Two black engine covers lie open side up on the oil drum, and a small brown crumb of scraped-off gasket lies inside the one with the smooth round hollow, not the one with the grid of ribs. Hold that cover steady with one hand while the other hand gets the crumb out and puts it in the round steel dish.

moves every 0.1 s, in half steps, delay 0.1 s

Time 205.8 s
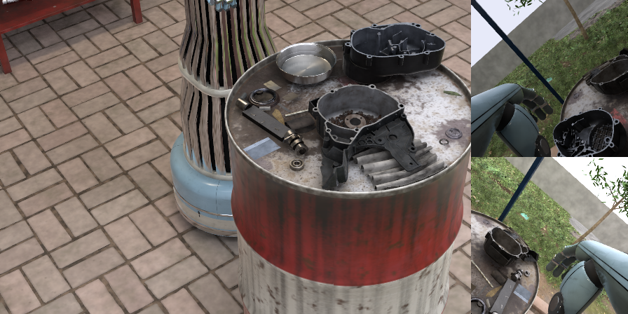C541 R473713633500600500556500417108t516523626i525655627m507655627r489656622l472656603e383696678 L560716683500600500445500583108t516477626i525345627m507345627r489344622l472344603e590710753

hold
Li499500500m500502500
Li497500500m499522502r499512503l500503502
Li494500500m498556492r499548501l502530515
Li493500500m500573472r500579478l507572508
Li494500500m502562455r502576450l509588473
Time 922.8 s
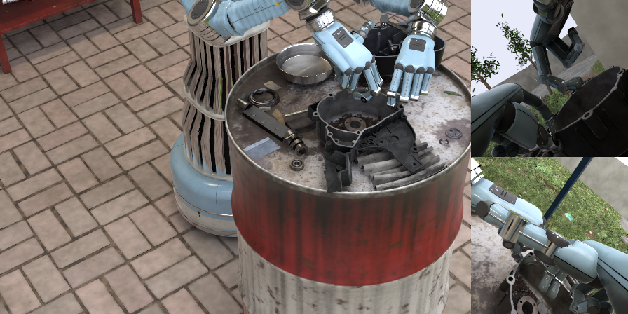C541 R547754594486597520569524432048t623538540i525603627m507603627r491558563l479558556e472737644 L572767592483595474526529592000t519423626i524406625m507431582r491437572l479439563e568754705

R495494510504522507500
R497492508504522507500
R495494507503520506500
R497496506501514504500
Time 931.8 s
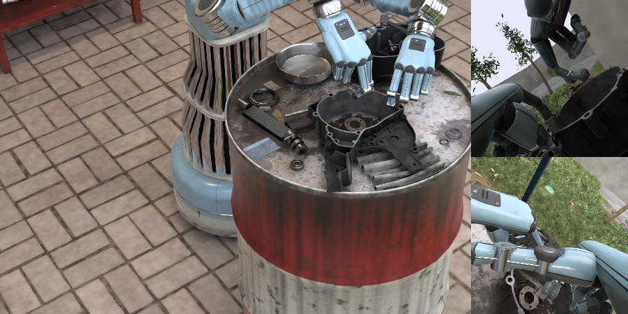C541 R546753596485596526552530420060t615527567i518602628m505604628r491559563l479558556e475734646 L572767592483595474526529592000t519423626i524406625m507431582r491437572l479439563e568754705

Rt503501491
Rt503501491
Rt503502491
Rt503502491
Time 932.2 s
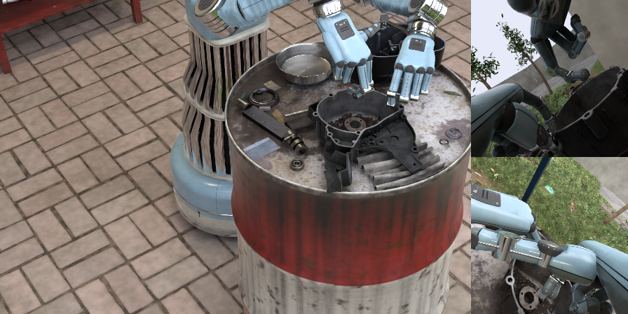C541 R546753596485596526552530420057t620530555i518602628m505604628r491559563l479558556e475734646 L572767592483595474526529592000t519423626i524406625m507431582r491437572l479439563e568754705

Rt503502491
Rt502503492
Rt502502491
Rt501500490
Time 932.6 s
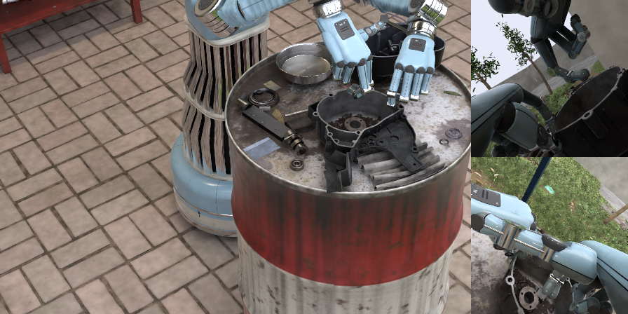C541 R546753596485596526552530420053t622534546i518602628m505604628r491559563l479558556e475734646 L572767592483595474526529592000t519423626i524406625m507431582r491437572l479439563e568754705

Rt501502494
Rt500500497
Rt500499499
hold
R496498498t500499499
R479502486499498499500t500500499
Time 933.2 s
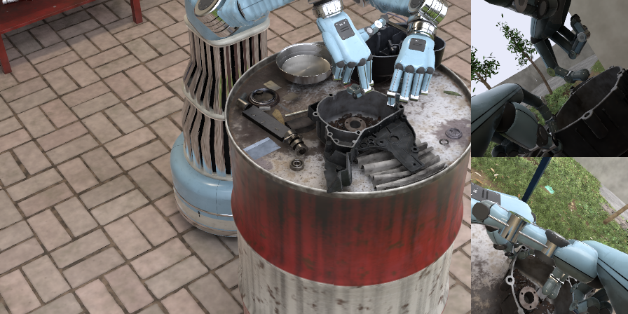C541 R546753596485596526552530420053t623534540i518602628m505604628r491559563l479558556e475734646 L572767592483595474526529592000t519423626i524406625m507431582r491437572l479439563e568754705

R462504470494496497500t500501500
R450506459492494494500
R443508457492494494500t500502501
R441512456490496492500
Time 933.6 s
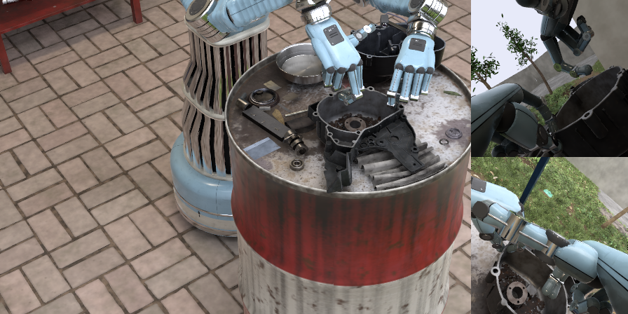C541 R538754589487597521556524421051t623536540i518602628m505604628r491559563l479558556e465738643 L572767592483595474526529592000t519423626i524406625m507431582r491437572l479439563e568754705

R444514456489496491500t500502501
R452522462490498492500
R463530471492500494500e449528497
R481534485493500495500
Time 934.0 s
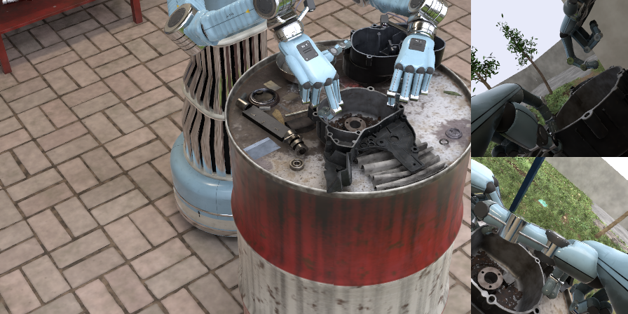C541 R527758580492599513559515420049t623538541i518602628m505604628r491559563l479558556e453744641 L572767592483595474526529592000t519423626i524406625m507431582r491437572l479439563e568754705

R492530497
R499516501
hold
hold
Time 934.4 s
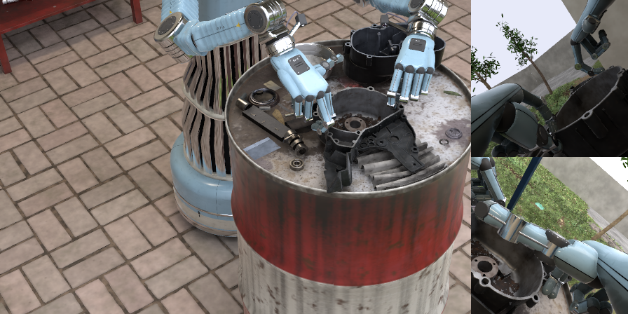C541 R525763578494599511559513420049t623538541i518602628m505604628r491559563l479558556e450747641 L572767592483595474526529592000t519423626i524406625m507431582r491437572l479439563e568754705

R503500503m500499500l502500500
R504500504
R504498504
R503498503
